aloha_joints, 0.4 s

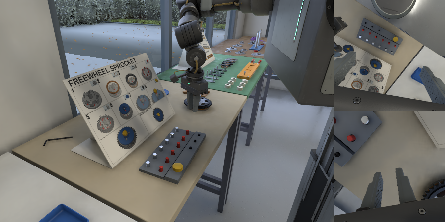R joints 85 33 -115 132 -72 -21 142, 352 -230 961, 0 0 -100, 70 -72 1, 23. L joints 138 6 -87 120 -69 45 -146, 316 16 1345, 0 0 -100, 0 100 0, 110. Torso joints 878. Base. Camera 296 588 1358, 17 -87 -45, -98 -19 0
[2.412, 0.112, -1.514, 2.087, -1.197, 0.781, -2.556, 1.00, 1.487, 0.581, -2.009, 2.301, -1.250, -0.373, 2.477, 0.21, 0.878, 0.000, 0.000, 0.000]

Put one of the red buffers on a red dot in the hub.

[2.412, 0.107, -1.513, 2.084, -1.197, 0.781, -2.555, 1.00, 1.476, 0.307, -2.028, 2.176, -1.213, -0.349, 2.591, 0.21, 0.878, 0.000, 0.000, 0.000]
